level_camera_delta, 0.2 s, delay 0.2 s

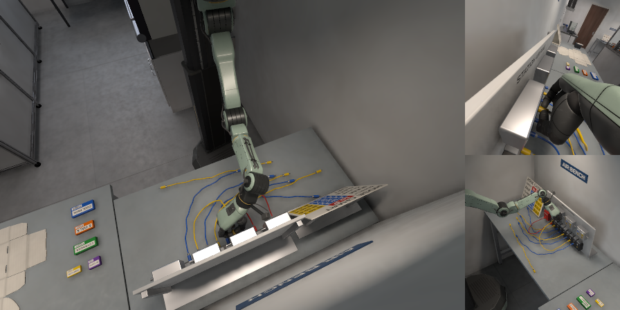R -6 919 152, 14 94 -30, -94 3 -34, 0, tips 20 45 128, 24 69 132, 8 54 75, -13 51 67. Base. Camera 1968, -1 87 48, 100 1 0

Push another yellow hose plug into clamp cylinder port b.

R499499504500499500500t506521487i505478485m500500499r500500500 B500500501
